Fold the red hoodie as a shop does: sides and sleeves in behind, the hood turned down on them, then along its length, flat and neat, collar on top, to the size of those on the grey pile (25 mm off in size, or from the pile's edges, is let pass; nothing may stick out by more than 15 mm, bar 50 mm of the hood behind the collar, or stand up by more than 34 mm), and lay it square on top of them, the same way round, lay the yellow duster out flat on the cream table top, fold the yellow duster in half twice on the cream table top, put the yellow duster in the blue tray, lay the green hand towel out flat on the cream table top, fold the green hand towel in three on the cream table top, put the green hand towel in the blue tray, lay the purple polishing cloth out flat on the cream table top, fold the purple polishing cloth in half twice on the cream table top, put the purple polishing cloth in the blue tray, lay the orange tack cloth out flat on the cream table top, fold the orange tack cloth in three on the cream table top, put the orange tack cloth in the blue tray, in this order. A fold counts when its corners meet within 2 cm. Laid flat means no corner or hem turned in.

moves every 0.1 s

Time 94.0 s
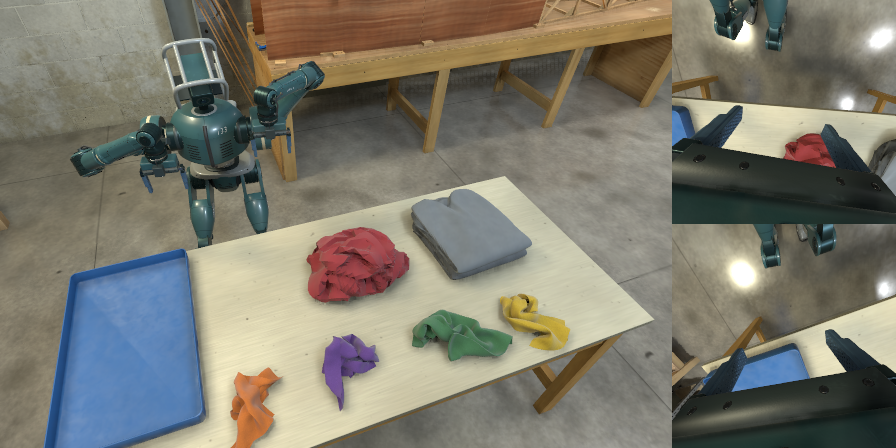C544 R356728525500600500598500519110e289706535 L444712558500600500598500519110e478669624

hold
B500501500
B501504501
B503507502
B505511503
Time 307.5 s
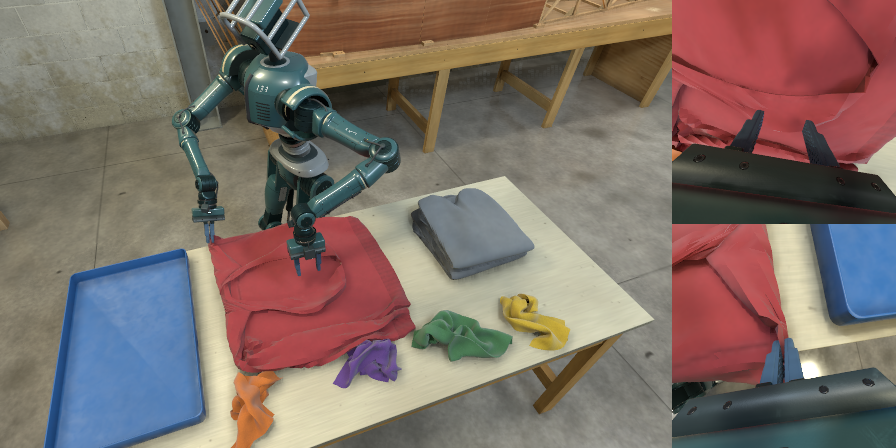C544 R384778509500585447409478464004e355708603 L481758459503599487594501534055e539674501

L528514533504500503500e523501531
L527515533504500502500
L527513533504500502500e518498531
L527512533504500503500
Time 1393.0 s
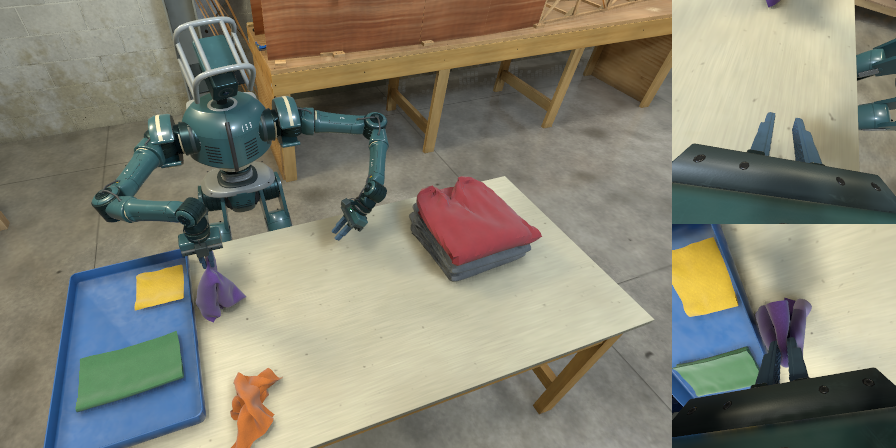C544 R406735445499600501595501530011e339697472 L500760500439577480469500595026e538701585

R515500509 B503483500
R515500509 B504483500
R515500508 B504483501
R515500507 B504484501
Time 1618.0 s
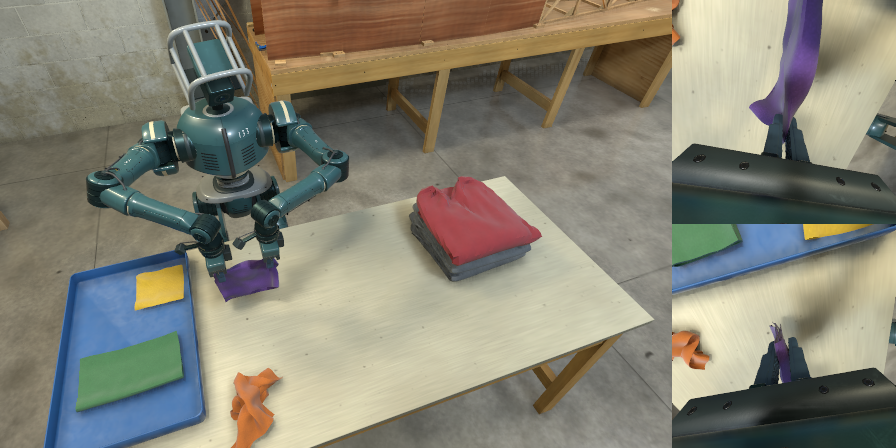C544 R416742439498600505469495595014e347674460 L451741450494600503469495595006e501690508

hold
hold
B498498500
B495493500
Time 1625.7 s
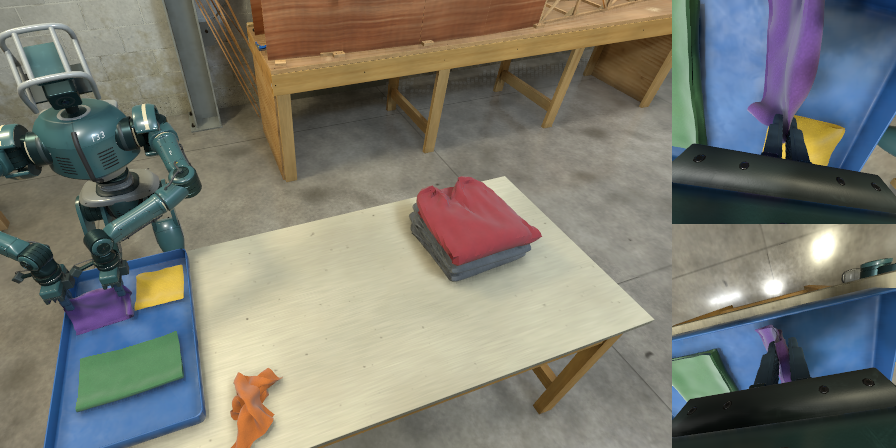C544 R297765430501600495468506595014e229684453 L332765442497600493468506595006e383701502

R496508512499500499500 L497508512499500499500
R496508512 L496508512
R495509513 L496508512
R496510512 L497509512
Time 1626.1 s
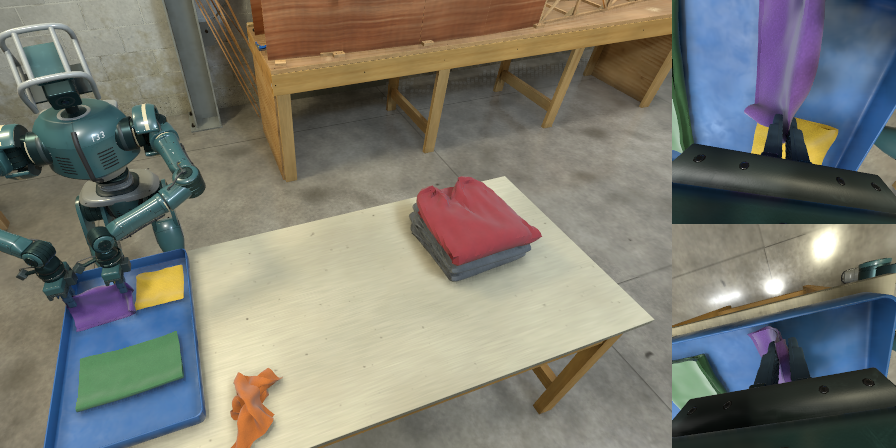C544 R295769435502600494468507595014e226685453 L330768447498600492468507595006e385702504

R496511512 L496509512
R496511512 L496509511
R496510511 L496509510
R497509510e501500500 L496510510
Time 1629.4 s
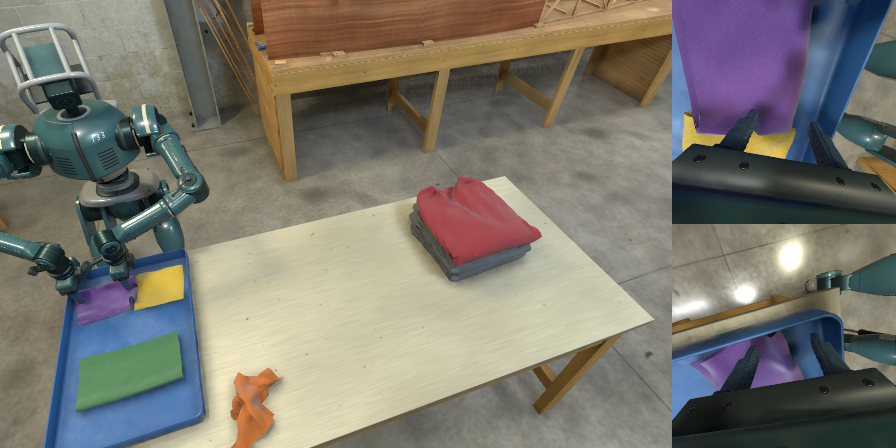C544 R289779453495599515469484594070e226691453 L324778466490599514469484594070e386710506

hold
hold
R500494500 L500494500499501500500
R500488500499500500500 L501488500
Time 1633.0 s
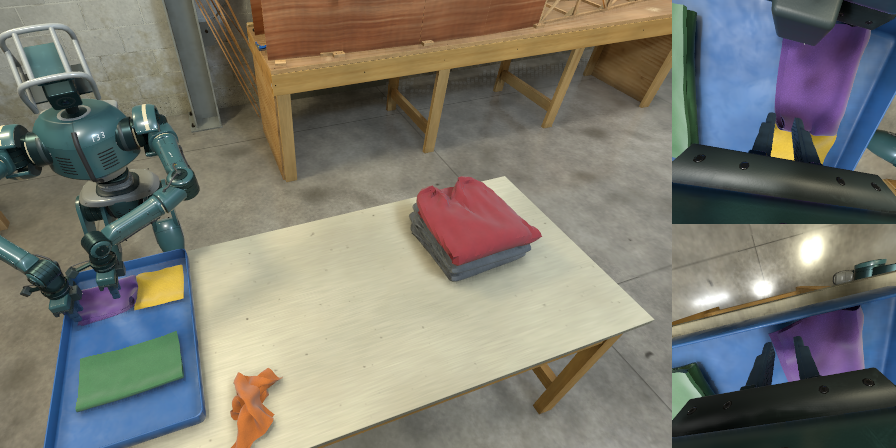C544 R299776428499600503467497594028e239685453 L329764441491599496467500594024e381702501

R500500500
L500500500
hold
hold
R501499500
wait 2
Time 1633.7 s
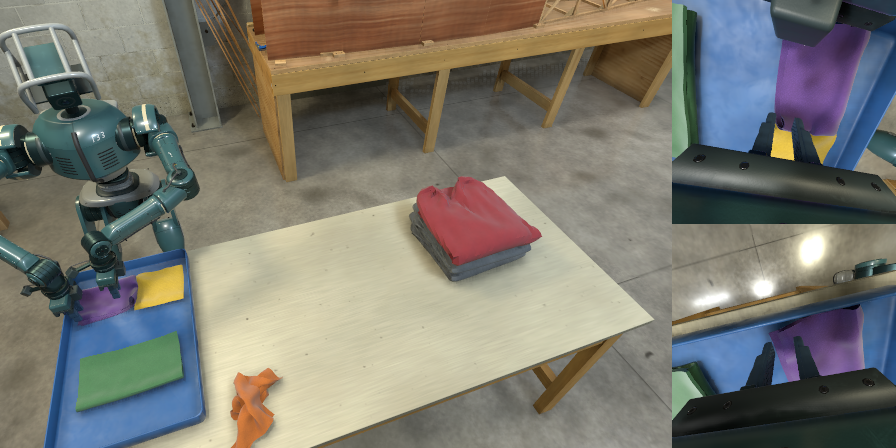C544 R299776428499600503467497594028e239685453 L329764441491599496467501594024e381702501

hold
R500503500 L501503502499500504490
R500506500 L501506505498500507500
R500508501 L501508506497500509500
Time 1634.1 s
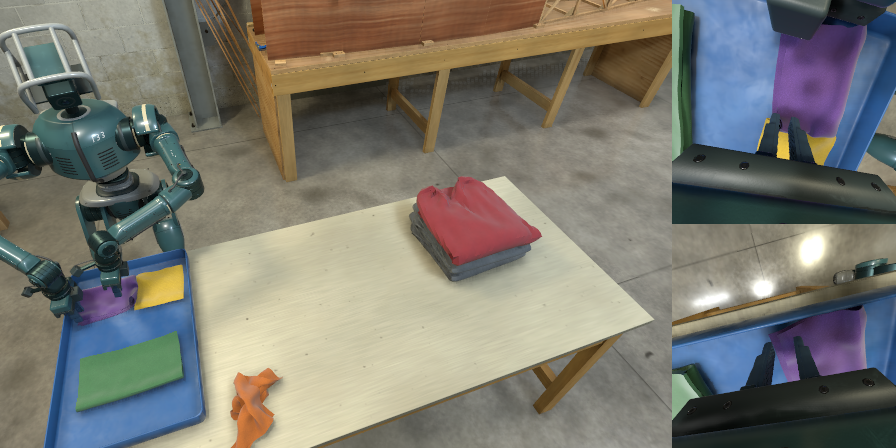C544 R299777428499600503467497594028e240685453 L329766442484598494467500594014e384704503

R500507500 L501506505497500508500
R500505500 L501508504499500505500
R500504501 L500510502
R500504501 L499512501500500501500
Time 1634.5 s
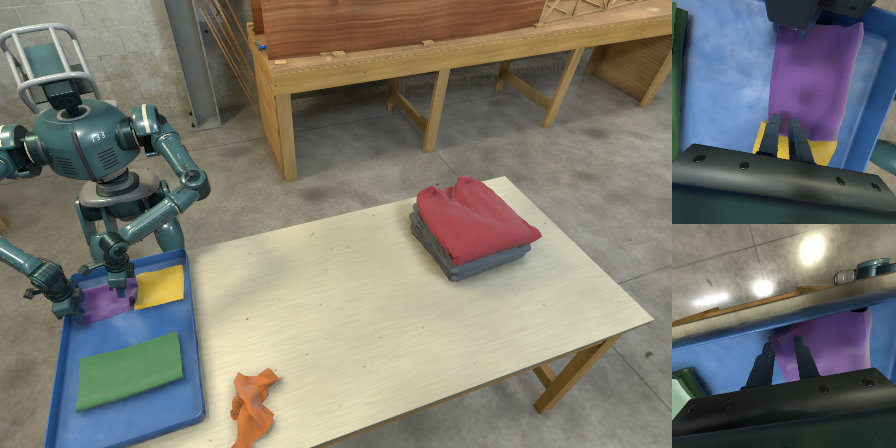C544 R299780429499600503467497594028e240687453 L329769443477597492467500594014e388707507

R500504500 L499512501499500501500
R500504500 L500511502
R500504501 L500510502
L500506501
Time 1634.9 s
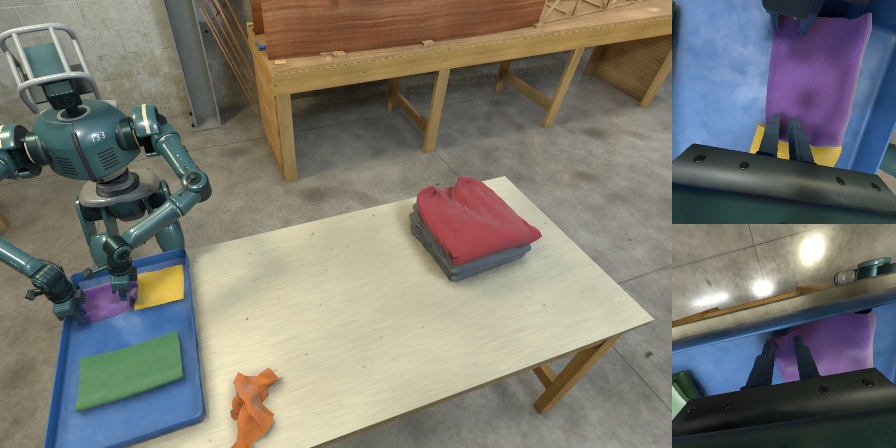C544 R299781429499600503467497594028e240688453 L329774444476597491467500594014e388710508

L500502500
hold
hold
L504500500
L508501501501501499500
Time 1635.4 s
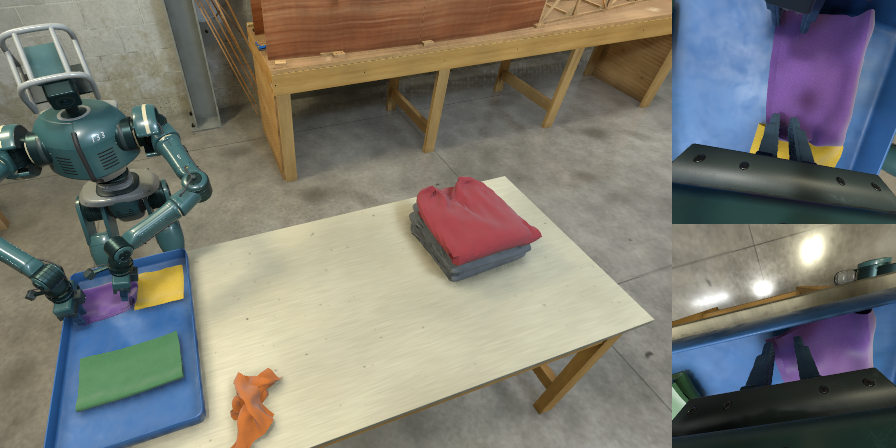C544 R299781429499600503467497594028e241688453 L330775444477597491467500594014e388710508

L510501502
L509501501501500498500
L508502501501500497500
L508502501501500496500
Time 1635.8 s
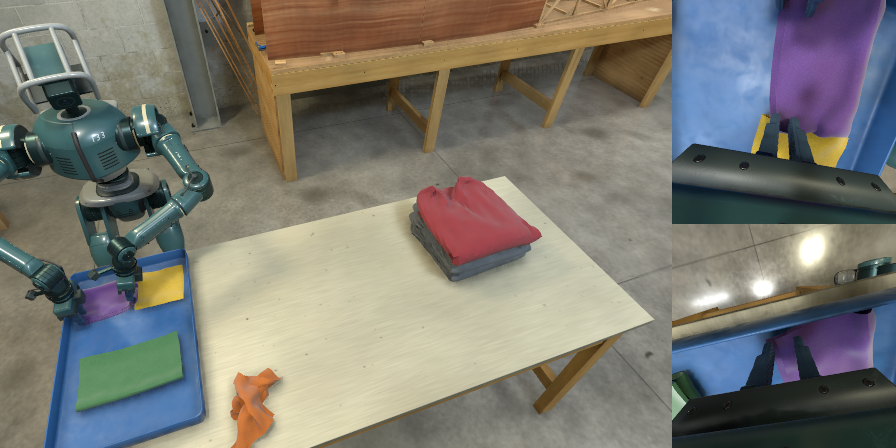C544 R299781429499600503467497594028e241688453 L334775445480598493467500595014e389710509

L508503502501500495500
L507503502502500495500
L505503501502500496500
L503503500501500497500
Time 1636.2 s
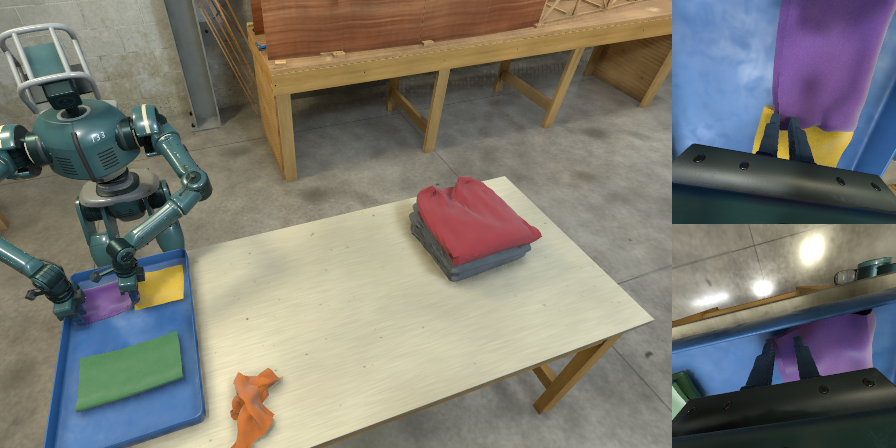C544 R299781429499600503467497594028e240688453 L337777445487599496467500594014e388709508

L503503500501500497500
L503503500501500497500
L502503500501500497500
L502503500
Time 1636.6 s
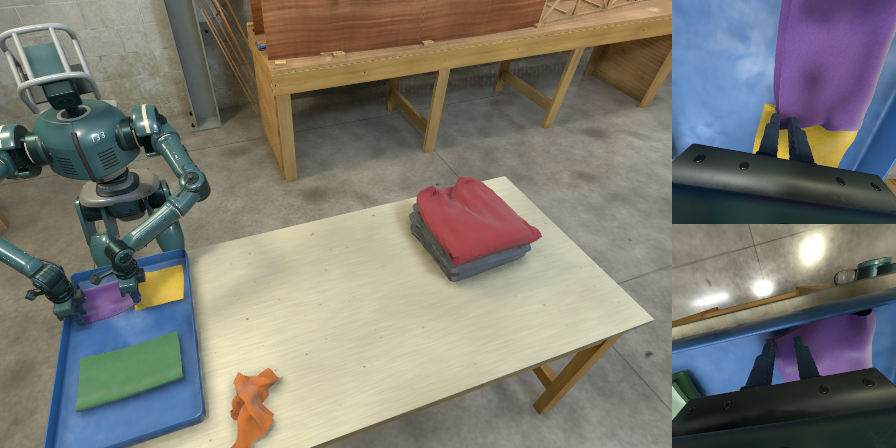C544 R299781429499600503467497594028e240688453 L338778446491600497467500594014e387709507

L501501499500500499500
hold
L500500500
hold
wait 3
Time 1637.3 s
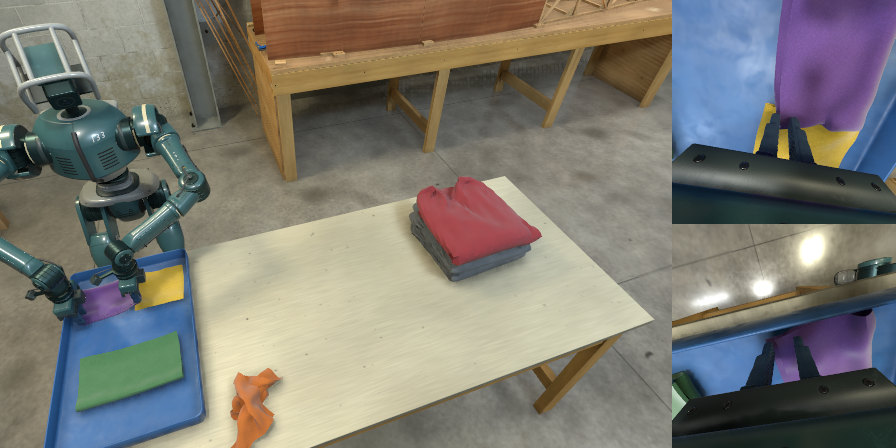C544 R299781429499600503467497594028e240688453 L338778445491600497467500594014e387709506

R500502500 L500501500
L500502500
R500503500 L499503500
L499503500
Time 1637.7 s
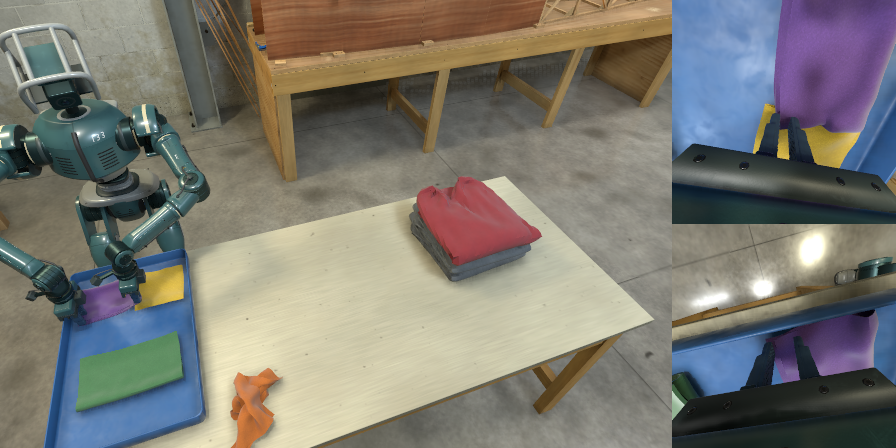C544 R299782429499600503467497594028e241689453 L338779445491600497467500594014e387709506

R500502500 L500503500
R500503500 L500502500
R500503500 L500502500
R500503500 L500503500
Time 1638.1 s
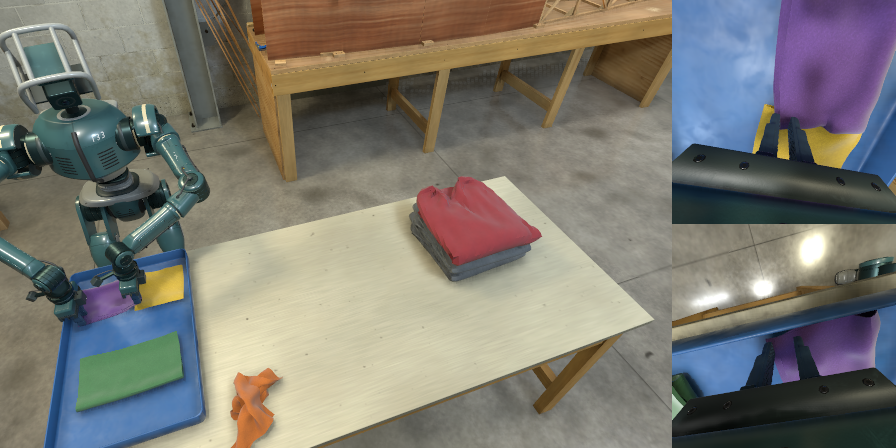C544 R299783429499600503467497594028e241689453 L338780445491600497467500594014e387710506

L500503500
L500502499
hold
hold
hold
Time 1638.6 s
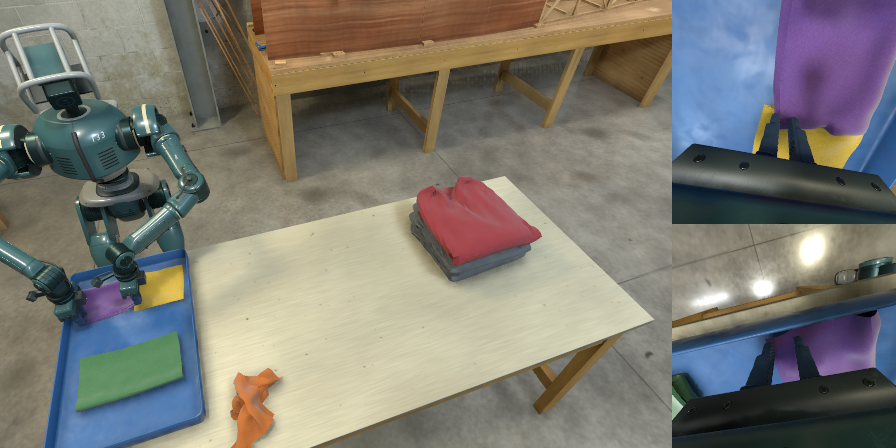C544 R299783429499600503467497594028e241689453 L338781445491600497467500594014e386710506

L500494500
L501488500
L501486500
L502485501500500500507
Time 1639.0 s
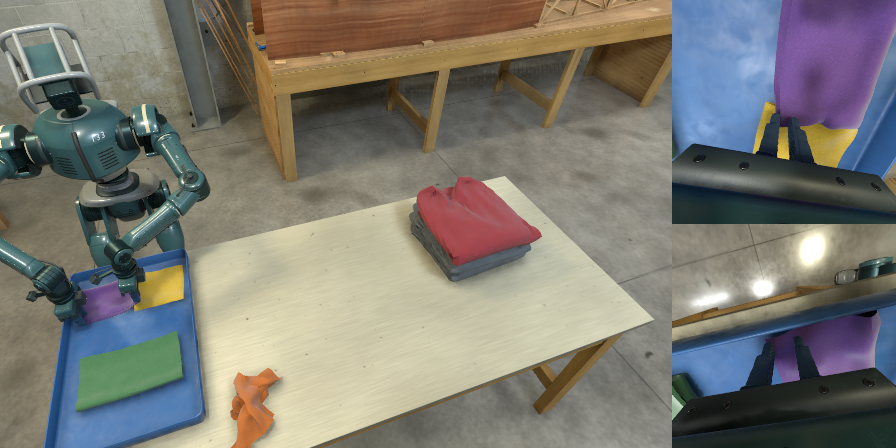C544 R299783429499600503467497594028e241689453 L338777446491600497467500594014e387708506

L509481507500500499500
L516477514501500498500
L519475517
L519476517501500499500
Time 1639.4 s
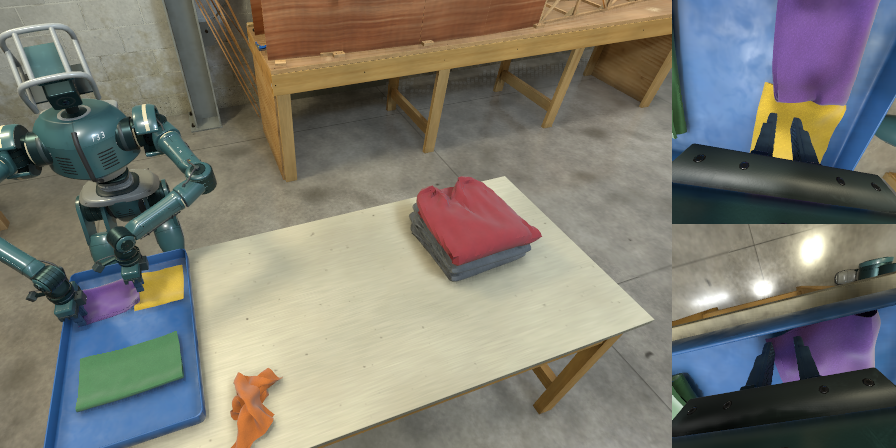C544 R299783429499600503467497594028e241689453 L344767451493600497467500594021e394703511

L519476516501500498500
L516477515
L509486509
hold
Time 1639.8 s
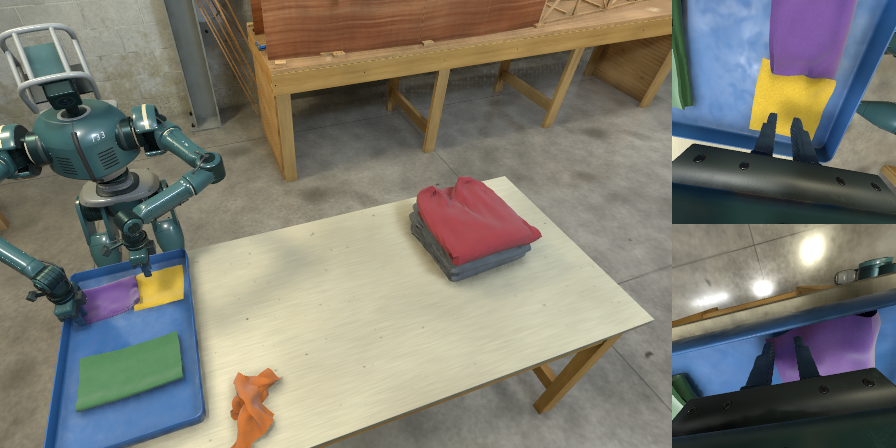C544 R299783429499600503467497594028e241689453 L350758457495600498467500594021e400698517

hold
hold
hold
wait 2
R500502500499500500500
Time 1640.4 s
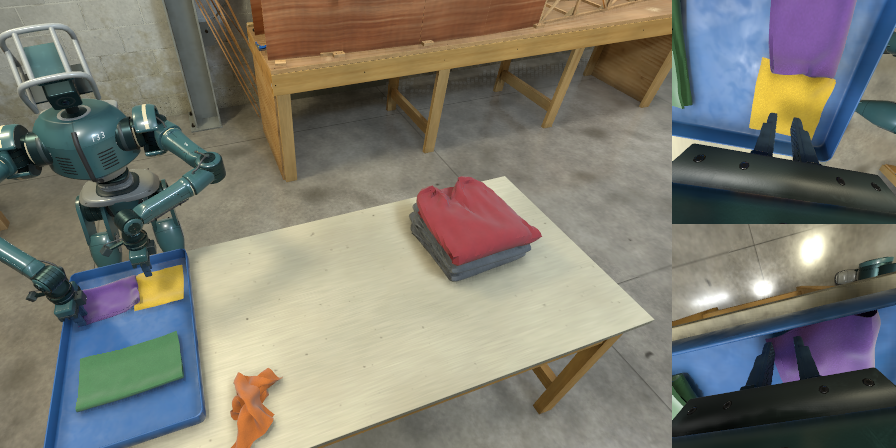C544 R299783429499600503467497594028e241689453 L350758457495600498467500594021e400698517

R500502500498500499500
hold
hold
hold
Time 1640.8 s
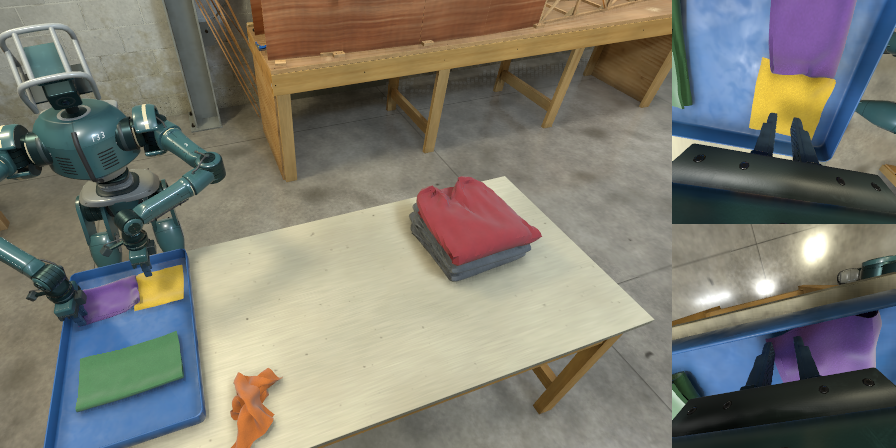C544 R299783429500600501467499594028e240688453 L350758457495600498467500594021e400698517

R499502501500500500495
R499502502
R499502502500500500496
R499502502
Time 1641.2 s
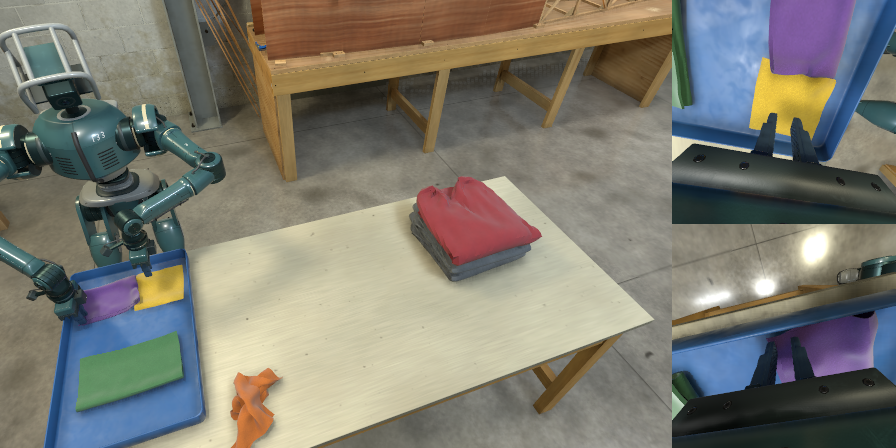C544 R299783429500600501467499594020e240688453 L350758457495600498467500594021e400698517

R499502502500501501496
R498502502
R498502502500500500495
R499502502
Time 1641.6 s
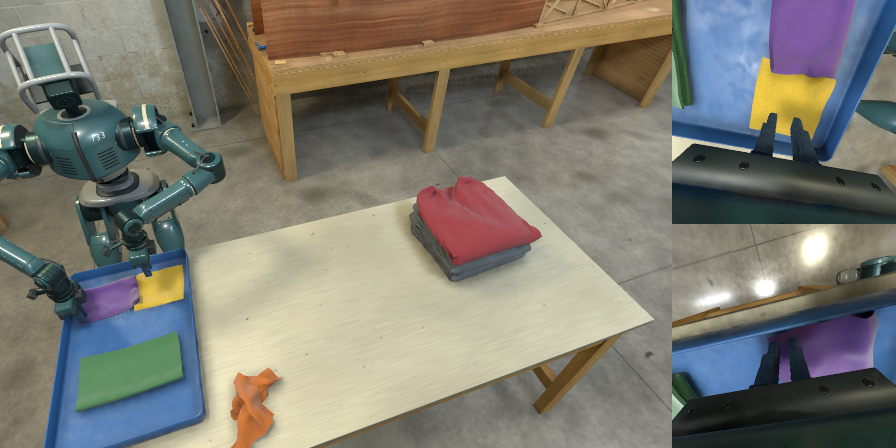C544 R299783430500600501467499594014e240688453 L350758457495600498467500594021e400698517

R499502503500500500496
R498502503
R498502503501500500497
hold
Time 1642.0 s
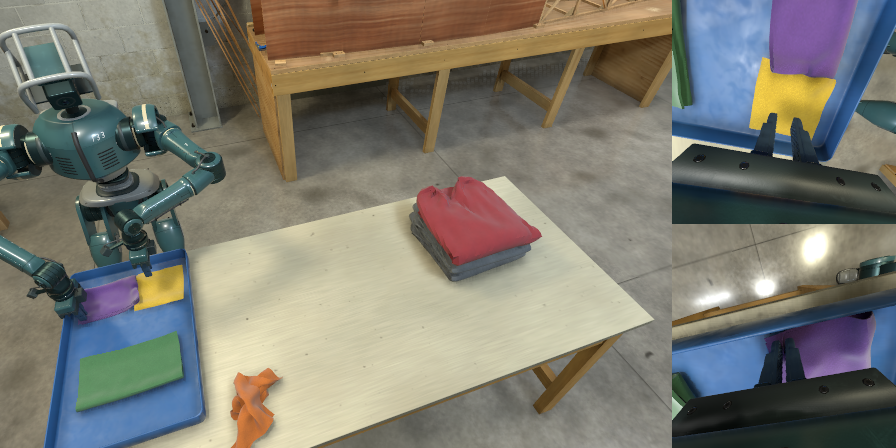C544 R299783431500600501467499594006e239687453 L350758457495600498467500594021e400698517

R499502502500500501497
R498502502
R498502502
hold
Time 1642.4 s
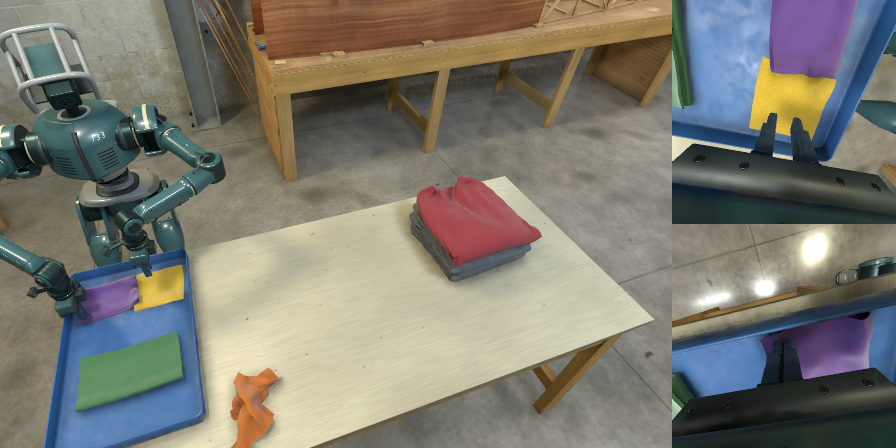C544 R298783431500600501467499594002e239687453 L350758457495600498467500594021e400698517

hold
R499503501501500500490
hold
R499502501
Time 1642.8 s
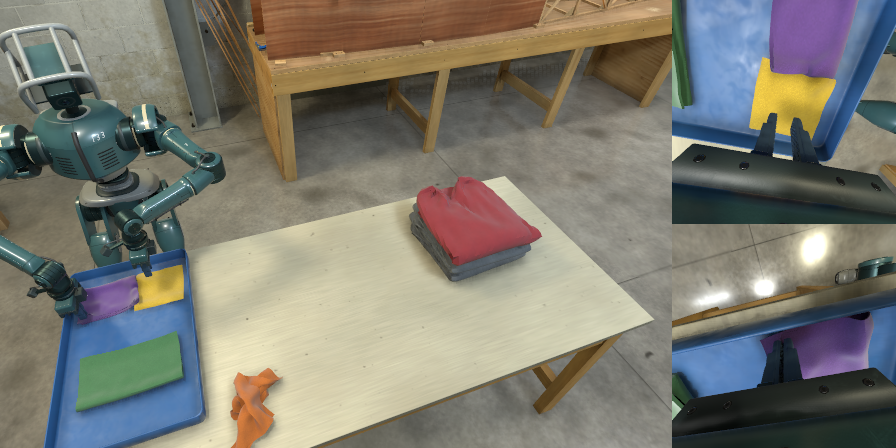C544 R298783432500600501467499594002e239687453 L350758457495600498467500594021e400698517

hold
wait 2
R499496500
R500491499
R501491498
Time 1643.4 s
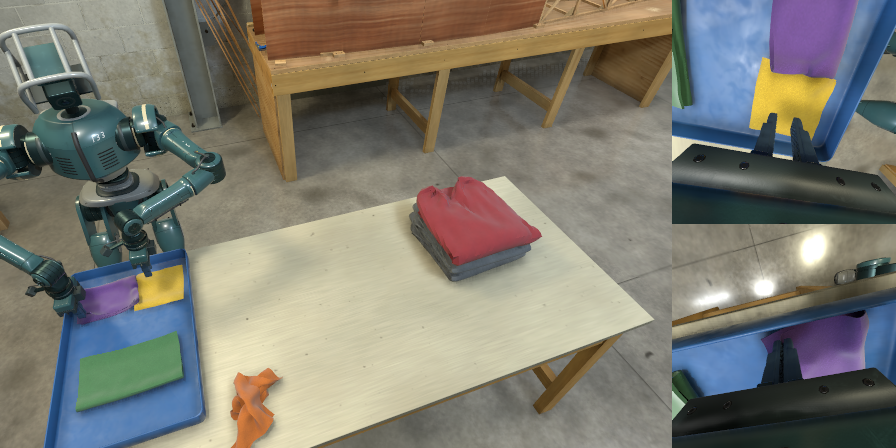C544 R298780431500600502467498594002e239686453 L350758457495600498467500594021e400698517

R501494497
R502495495
R502496495
R502499496
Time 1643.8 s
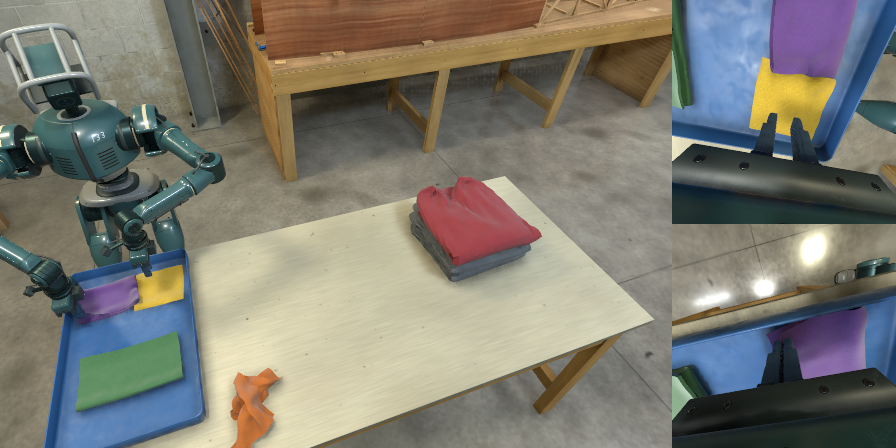C544 R299778429500600502467498594002e239686453 L350758457495600498467500594021e400698517

R502502496
R502503496
R502503496
R501502498
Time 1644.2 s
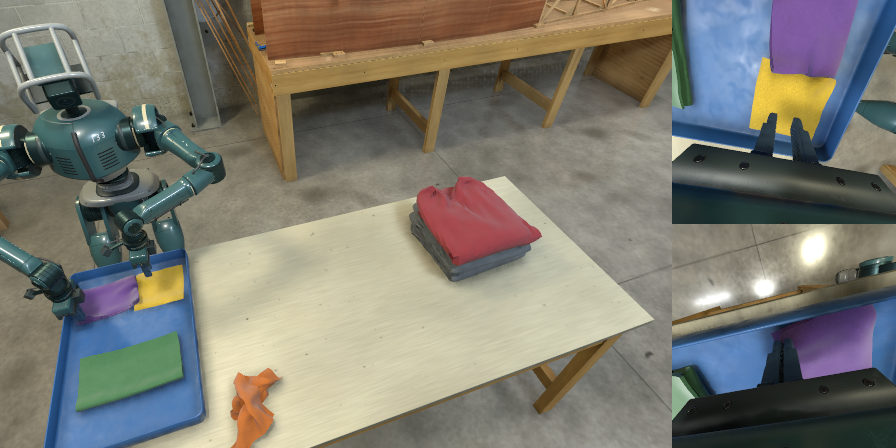C544 R300780428500600502467498594002e240687453 L350758457495600498467500594021e400698517

hold
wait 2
R500502500
R499504500499500500500
R499505500
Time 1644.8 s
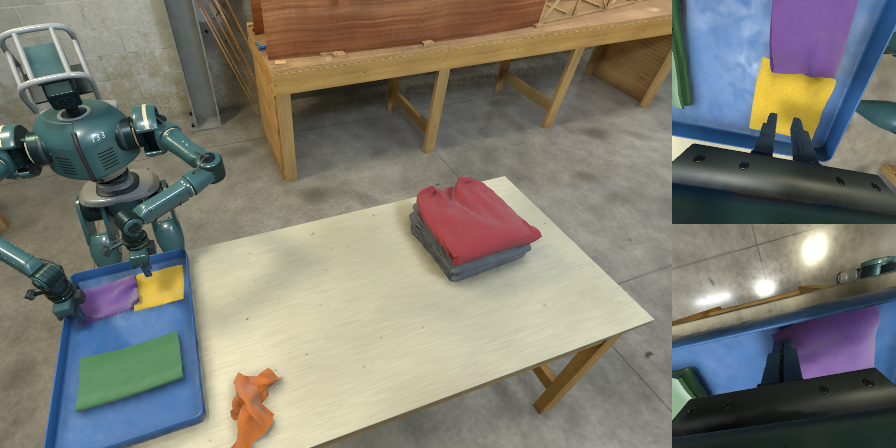C544 R300781428500600501467499594002e241688453 L350758457495600498467500594021e400698517

R500504500499500500514
R501503499496500499509
R501501497493500498516e495497500
R501499496492500498500
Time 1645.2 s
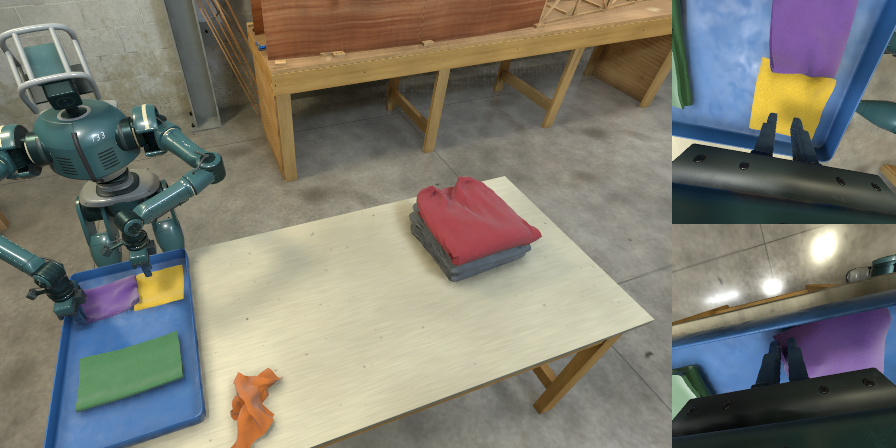C544 R300782427502600494467506594015e240687453 L350758457495600498467500594021e400698517

R501499495492500497519e493497500
R502499495492500497500e492501499
R502498495493500498508
R502499496
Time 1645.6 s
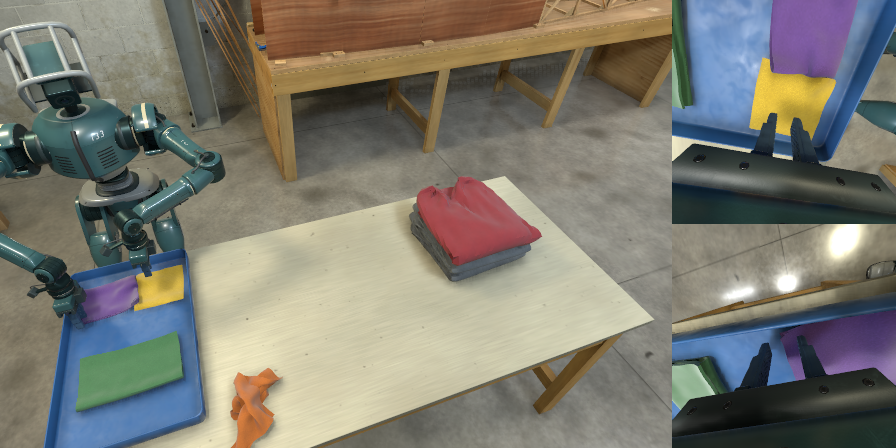C544 R301781425505598483467518593036e238686453 L350758457495600498467500594021e400697517

R502499497 L501501500
hold
hold
R500496500501500500500
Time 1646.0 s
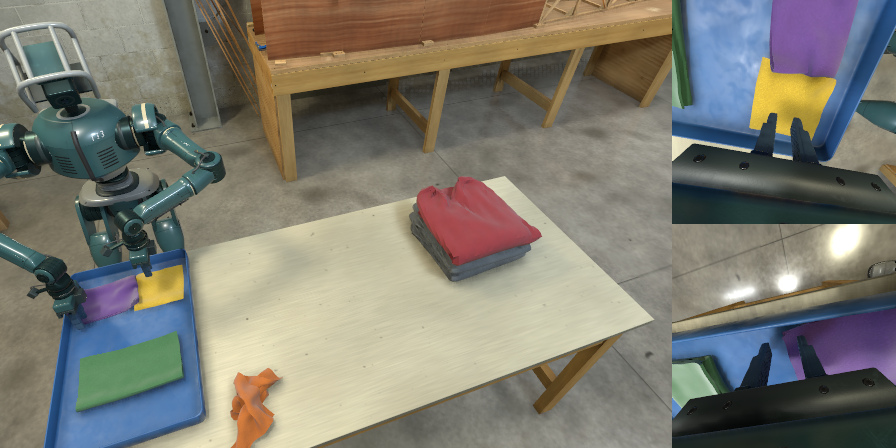C544 R301781424505598483467517593036e238686453 L350758457495600498467500595021e400698517

R500492500502500500500
R500491500502500500500
R499491502502500501487
R496489512504500502500
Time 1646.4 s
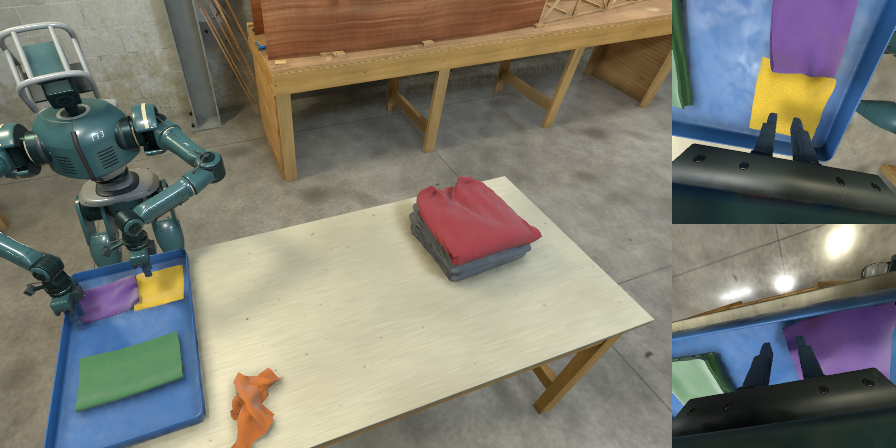C544 R301776425504599487467514593029e237685453 L350758457495600498467500594021e400698517

R494486523506500502500
R492485527507500502500
R491485527508500502500
R491485527508500503500
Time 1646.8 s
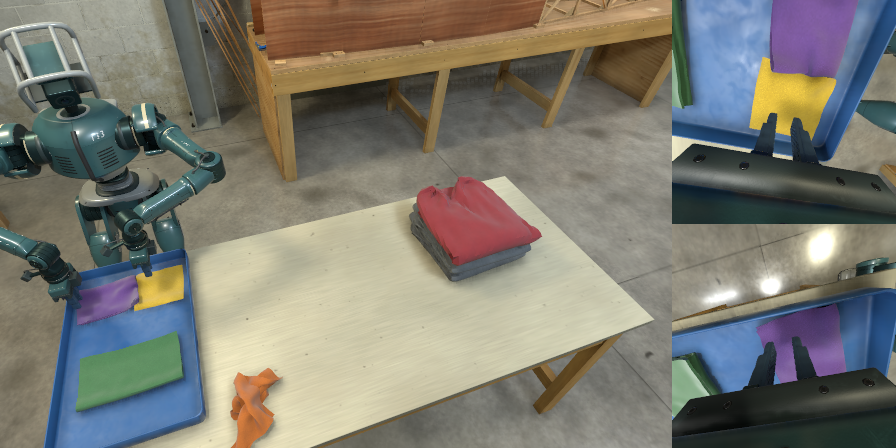C544 R297770437501600497467503594023e232680453 L350758457495600498467500594021e400698517

R492487526507500503500
R495492516
R498497505
R499500500501500500500
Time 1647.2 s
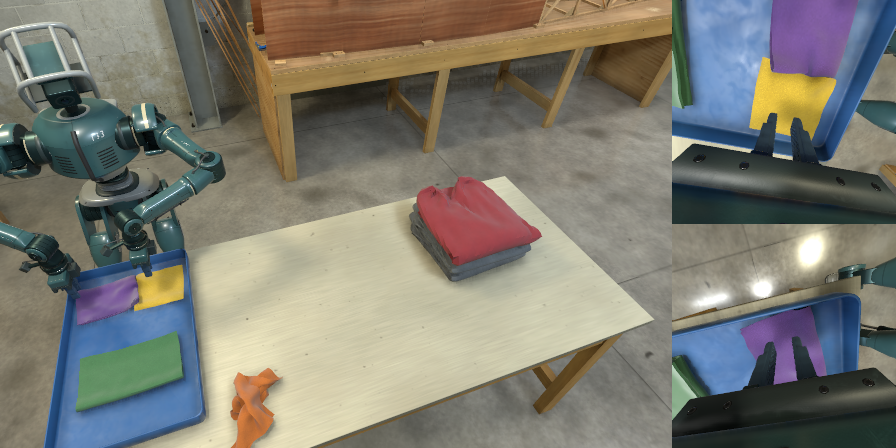C544 R295767443499600502467498594023e230678454 L350758457495600498467500594021e400698517

hold
hold
R496493498498494500500 L492499503498506498505
R492486497496488500500 L484499505497513496500
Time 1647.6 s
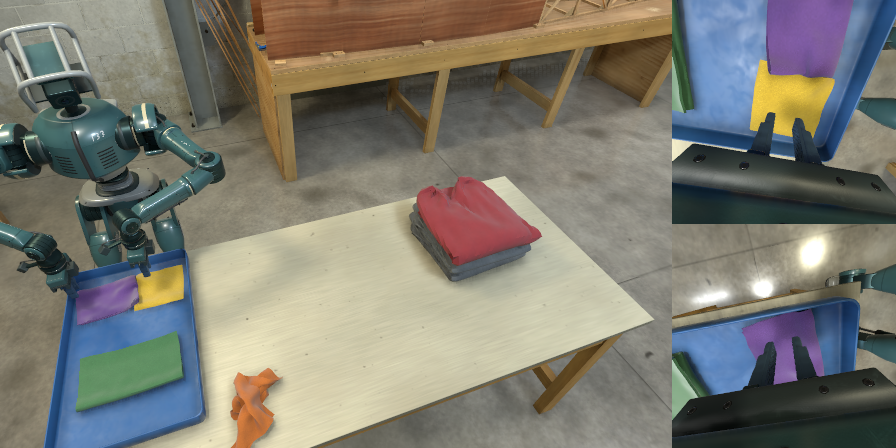C544 R294766442499600501463498593023e229677454 L349758457496600497471501596026e400697517

R489484497496487499500 L482499506497516495500
R489485497496487499500 L482499507496516496500
R489486497495487500500 L482500507496515496500
R489485497495486500500 L483500507497515496500
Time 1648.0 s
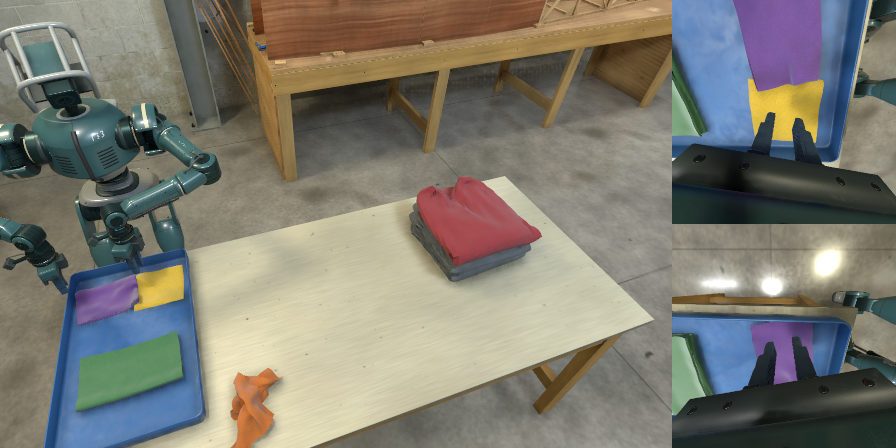C544 R289758441501600493443506582023e222673456 L340757461502600491498509600026e397696514

R489485498496486499500 L482500507497516496500
R490485498496487499500 L481500506496516496500
R490485497496487500500 L481500505496515496500
R489486496496487500511 L481499505497515496505
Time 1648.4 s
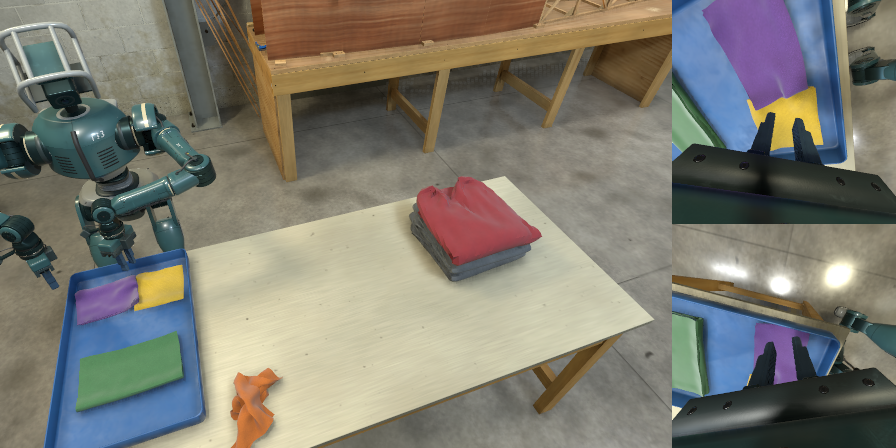C544 R285752440503599488429511570023e215669458 L332757463506599485519513597026e394696510

R486488493496486501500 L481501504497515495500
R483491491496486502500 L479503502497515494500
R482493491495486502500 L478504501497514494500
R483493491495486502500 L478505501497514494500
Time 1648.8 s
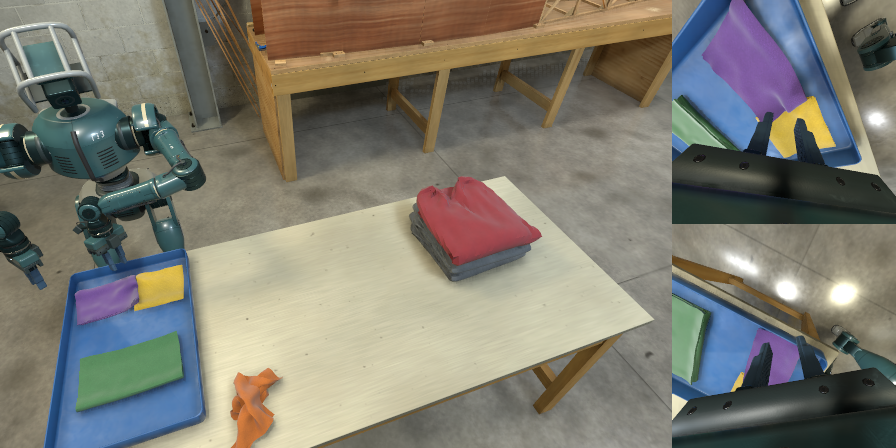C544 R277747436505598482414514549034e206668461 L322759464511597478545515588031e387695504

R483492491496486502500 L478505501497514494500
R483491491496486502500 L478505501497515495500
R483492491495487502500 L478504500497515495500
R483492491495487503500e484498511 L478503499497514494500
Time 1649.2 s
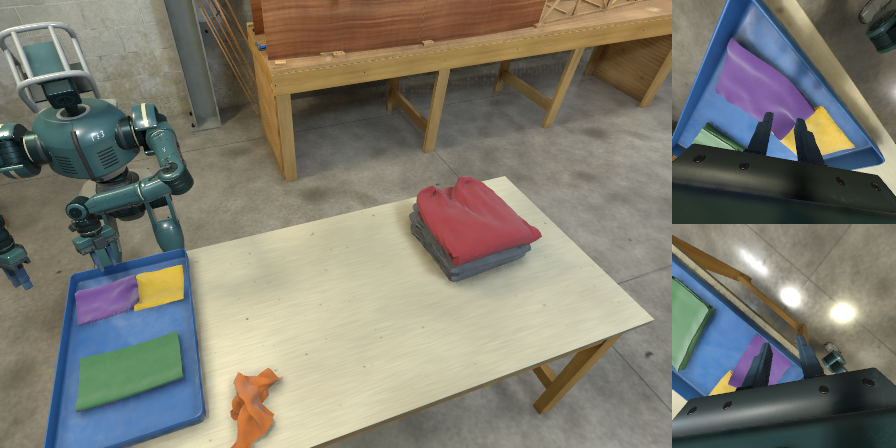C544 R270743431507597476405514529034e198668465 L312761464513595471565514575031e378695499

R483491491495486503500 L478504499497514494500e477496489
R483491492496486502500e480506510 L478504500497514494500
R483491492496486502500e478513510 L479503500497514494500
R482493491495486503500 L479505501497514494500
